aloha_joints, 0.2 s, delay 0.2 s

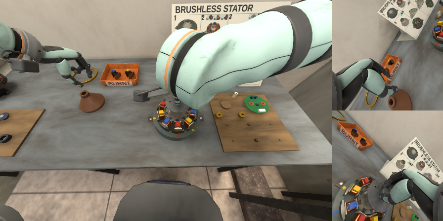R joints 125 46 -78 128 115 -115 148, 428 -12 970, 1 -2 -100, 100 -3 1, 12, tips 13 27 104, 20 50 105, 5 52 105. L joints 120 106 -85 132 112 -74 61, 466 273 1001, 0 0 -100, -96 26 0, 16, tips 13 -19 104, 13 -59 105, 6 -36 62. Torso joints 138. Base. Head 3 41. Camera 215 6 1231, 54 4 -84, 6 -100 -1
[2.095, 1.854, -1.482, 2.296, 1.957, -1.285, 1.067, 0.20, 0.013, -0.019, 0.104, 0.013, -0.059, 0.105, 0.006, -0.036, 0.062, 2.176, 0.809, -1.362, 2.235, 2.002, -1.999, 2.588, 0.15, 0.013, 0.027, 0.104, 0.020, 0.050, 0.105, 0.005, 0.052, 0.105, 0.138, 0.000, 0.000, 0.000, 0.059, 0.721]

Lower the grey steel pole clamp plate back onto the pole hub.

[2.095, 1.854, -1.482, 2.296, 1.956, -1.285, 1.067, 0.20, 0.014, -0.019, 0.104, 0.013, -0.059, 0.105, 0.005, -0.037, 0.062, 2.156, 0.809, -1.352, 2.241, 1.980, -1.993, 2.546, 0.00, 0.014, 0.042, 0.099, 0.018, 0.042, 0.102, 0.005, 0.046, 0.103, 0.138, 0.000, 0.000, 0.000, 0.059, 0.722]
